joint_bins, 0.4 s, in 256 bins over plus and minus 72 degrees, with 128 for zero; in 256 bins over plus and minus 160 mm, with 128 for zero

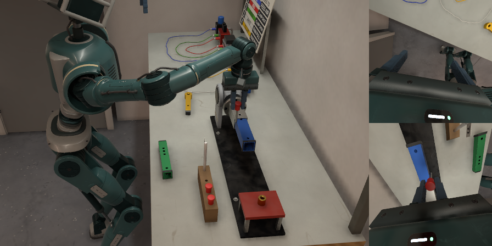R joints 120 47 -110 70 -72 100 -61, 532 -357 257, 0 0 -100, -99 15 0, 22. L joints 9 129 0 93 130 -98 3, 334 471 345, 0 0 -100, 0 -100 0, 110. Torso joints 379. Base. Camera 107 -1349 943, 19 79 -58, 97 -23 0

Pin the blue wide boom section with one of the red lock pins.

123 112 131 113 130 128 129 28 128 128 128 128 128 128 128 255 128 128 128 128
